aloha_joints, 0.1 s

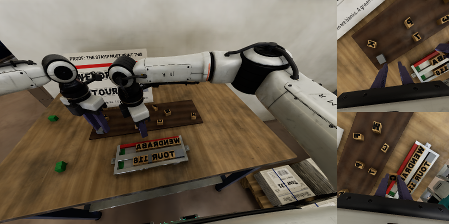R joints 97 1 -96 82 -83 86 -33, 429 63 77, 1 -1 -100, -91 -41 0, 29. L joints 100 48 -101 101 96 -86 29, 468 236 74, -1 0 -100, -38 -93 0, 37. Torso joints 355. Base. Camera 150 -10 466, 69 -9 -72, -12 -99 0
[1.745, 0.838, -1.760, 1.755, 1.681, -1.496, 0.512, 0.29, 1.694, 0.019, -1.669, 1.437, -1.445, 1.498, -0.582, 0.23, 0.355, 0.000, 0.000, 0.000]

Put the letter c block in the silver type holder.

[1.740, 0.841, -1.804, 1.642, 1.677, -1.455, 0.619, 0.29, 1.686, -0.074, -1.677, 1.450, -1.442, 1.469, -0.224, 0.18, 0.355, 0.000, 0.000, 0.000]
